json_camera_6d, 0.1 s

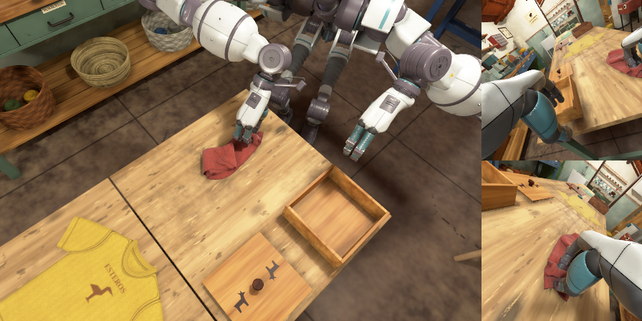R 30 -83 1009, -5 51 86, -62 66 -43, 16, tips 21 37 153, 30 74 154, 6 73 154. L 324 -48 868, -15 61 78, 61 -57 55, 60, tips 21 -18 153, 30 -98 154, 5 -98 154. Camera 855, 4 -50 -87
{"right": {"position": [0.030, -0.083, 1.009], "rotation": [0.783, 0.553, -0.286, -0.620, 0.655, -0.431], "gripper": 0.016, "thumb": [0.021, 0.037, 0.153], "index": [0.030, 0.074, 0.154], "middle": [0.006, 0.073, 0.154]}, "left": {"position": [0.324, -0.048, 0.868], "rotation": [-0.781, -0.555, 0.286, 0.607, -0.569, 0.554], "gripper": 0.060, "thumb": [0.021, -0.018, 0.153], "index": [0.030, -0.098, 0.154], "middle": [0.005, -0.098, 0.154]}}

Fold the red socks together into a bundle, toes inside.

{"right": {"position": [0.026, -0.078, 1.010], "rotation": [0.782, 0.554, -0.285, -0.621, 0.654, -0.432], "gripper": 0.008, "thumb": [0.021, 0.042, 0.153], "index": [0.030, 0.070, 0.154], "middle": [0.006, 0.069, 0.154]}, "left": {"position": [0.323, -0.047, 0.868], "rotation": [-0.781, -0.556, 0.285, 0.608, -0.569, 0.554], "gripper": 0.060, "thumb": [0.021, -0.018, 0.153], "index": [0.030, -0.099, 0.154], "middle": [0.006, -0.098, 0.154]}}
